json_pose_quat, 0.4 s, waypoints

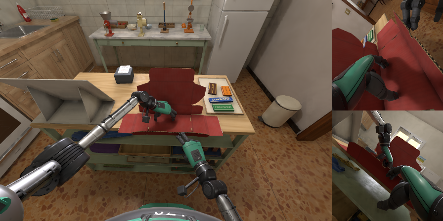R 381 -58 843, 62 25 -75, 69 28 66, 75, tips 15 1 125, 24 92 126, 7 92 125, -10 40 66, -21 39 59. L 547 30 837, 18 1 -98, -16 99 -2, 81, tips 15 2 124, 23 -94 125, 7 -94 125, -10 -41 66, -22 -39 60. Base. Head 2 45. Camera 95 3 1395, 68 3 -73, 4 -100 0
{"right": {"position": [0.381, -0.058, 0.843], "rotation": [0.199, 0.524, 0.775, 0.294], "gripper": 0.075, "thumb": [0.015, 0.001, 0.125], "index": [0.024, 0.092, 0.126], "middle": [0.007, 0.092, 0.125], "ring": [-0.010, 0.040, 0.066], "little": [-0.021, 0.039, 0.059]}, "left": {"position": [0.547, 0.030, 0.837], "rotation": [0.090, -0.081, 0.993, -0.001], "gripper": 0.081, "thumb": [0.015, 0.002, 0.124], "index": [0.023, -0.094, 0.125], "middle": [0.007, -0.094, 0.125], "ring": [-0.010, -0.041, 0.066], "little": [-0.022, -0.039, 0.060]}, "base": [0.000, 0.000, 0.000], "head": [0.038, 0.784]}

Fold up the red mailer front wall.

{"right": {"position": [0.417, -0.059, 0.857], "rotation": [0.165, 0.535, 0.792, 0.246], "thumb": [0.015, 0.001, 0.124], "index": [0.024, 0.091, 0.125], "little": [-0.021, 0.040, 0.059]}, "left": {"position": [0.546, 0.032, 0.821], "rotation": [0.077, -0.081, 0.994, 0.005], "gripper": 0.080, "thumb": [0.015, -0.001, 0.125], "index": [0.024, -0.097, 0.126], "little": [-0.021, -0.039, 0.059]}, "base": [0.000, -0.001, 0.000], "head": [0.035, 0.784]}
